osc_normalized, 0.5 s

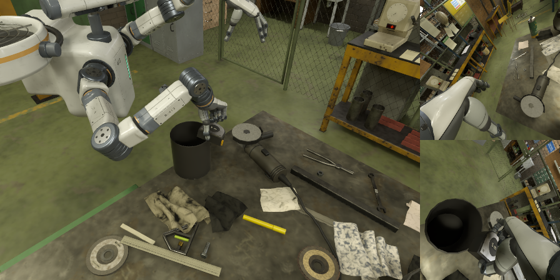R 441 -259 200, 15 -21 -97, 29 94 -16, 42, tips 15 7 121, 15 84 118, 6 45 62, -10 43 56, -22 42 51. L 543 -42 418, 0 0 -100, -100 0 0, 96, tips 15 12 123, 21 -106 124, 4 -106 125, -13 -107 122, -28 -104 102. Camera 460 -952 761, -3 76 -65, 100 3 0

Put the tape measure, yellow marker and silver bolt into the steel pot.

[-0.437, 0.172, 0.046, -0.045, 0.093, 0.027, 0.45, 0.000, 0.000, 0.000, 0.000, 0.000, 0.000, 0.000, 0.000, 0.000, 0.000, 0.000, 0.000, 0.000, 0.000, 0.000, 0.000, 0.000, 0.000, 0.000, 0.000, 0.000, -1.00, 0.000, 0.000, 0.000, 0.000, 0.000, 0.000, 0.000, 0.000, 0.000, 0.000, 0.000, 0.000, 0.000, 0.000, 0.000]
